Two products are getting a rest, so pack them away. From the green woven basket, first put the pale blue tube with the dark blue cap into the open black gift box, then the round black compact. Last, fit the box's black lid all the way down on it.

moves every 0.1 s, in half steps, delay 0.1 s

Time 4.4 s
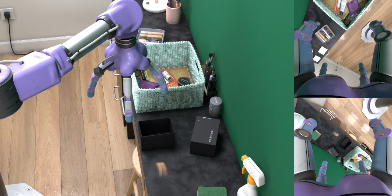C543 R484748520500600500494500600196t500390679i609500679m500609679r391500679 L482753665500600500506500400195t500610679i610500679m500390679r390500679

hold
R508506506506496500500 L498502510
R520514514514490500500 L492502524
R532524524524484498500 L489504538
R540530531530480496500 L487506548
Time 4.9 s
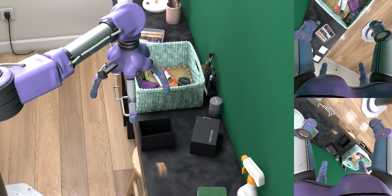C543 R487750522500600507489493599196t500390679i609500679m500609679r391500679 L481754668500600500506500400195t500610679i610500679m500390679r390500679

R547538535532480492500 L485506554
R551542537534482489500 L481508560
R551548539534484487500 L481506564
R553552537536486485500t500501500i499500500m500499500r501500500 L481506566
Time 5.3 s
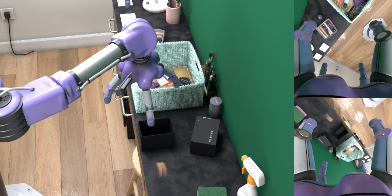C543 R495757529502596527476474594196t500390679i609500679m500609679r391500679 L478755678500600500506500400195t500610679i610500679m500390679r390500679

R549554539536488483500t500512500i488500500m500488500r512500500 L481506568
R543552537534490481500 L479508566
R537550533532492480500t500510499i489500499m500489499r511500499 L481508562
R532548530530496480500t500506499i490500499m500490499r510500499 L483506558
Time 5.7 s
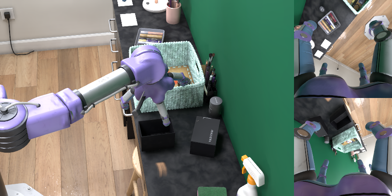C543 R504767537508586550463456582179t500401679i599500679m500599679r401500679 L474756692500600500506500400195t500610679i610500679m500390679r390500679

R526544528530498480500t500505500i489500500m500489500r511500500 L485504554
R520540528528498480500t500505500i488500500m500488500r512500500 L487504548
R516536524524500480500t500507500i487500500m500487500r513500500 L489506540
R510532524522502480500t500508500i488500500m500488500r512500500 L489504536
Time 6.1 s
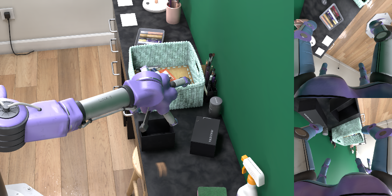C543 R510777544518571568452445569155t500409679i584500679m500584679r416500679 L471758705500600500506500400195t500610679i610500679m500390679r390500679

R506528520520502482500t500509500i488500500m500488500r512500500 L492502528
R502522518516504484500t500509500i488500500m500488500r512500500 L492502522
R500520516514504484500t500509500i488500500m500488500r512500500 L494502518
R498518518514504484500t500510500i488500500m500488500r512500500 L496502514
